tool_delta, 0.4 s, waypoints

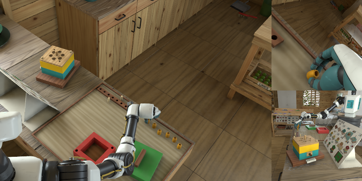R 192 1247 971, 0 100 0, 43 0 90, 16, tips 15 29 124, 24 59 125, 7 61 125, -10 40 66, -22 39 59. Base. Camera 1288, 7 72 69, 100 -10 0

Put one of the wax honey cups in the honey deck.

R499500460500501500484t501508498i499495498m499495498r500500495l501501496 B500500500
